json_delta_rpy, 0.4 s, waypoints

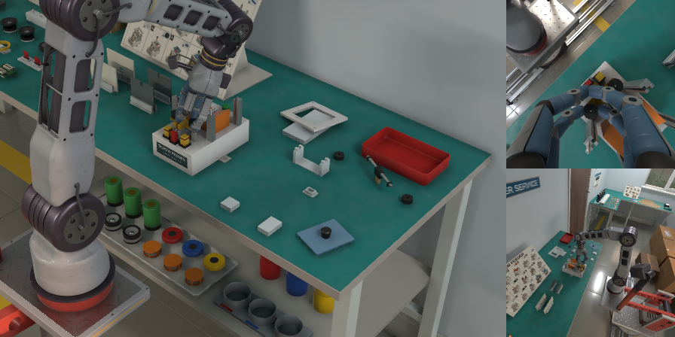R 683 15 120, -27 26 -93, 70 71 0, 0, tips 18 -7 143, 18 4 141, -18 17 146, -18 -17 146. Base. Camera -389 -1053 1100, 62 51 -59, 64 -76 2

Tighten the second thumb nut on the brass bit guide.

{"arm": {"position": {"x": 3.3, "y": 2.5, "z": 0.4}, "rotation": {"roll": 0.0, "pitch": -0.5, "yaw": -17.2}, "thumb": {"thumb_x": 0.0, "thumb_y": 11.5, "thumb_z": -6.5}, "index": {"index_x": 0.0, "index_y": -16.5, "index_z": -9.5}, "middle": {"middle_x": 0.0, "middle_y": -31.9, "middle_z": -16.7}, "ring": {"ring_x": 0.0, "ring_y": 32.2, "ring_z": -16.9}}, "base": {"forward": 0.0, "left": 0.2, "turn_left": 0.0}}
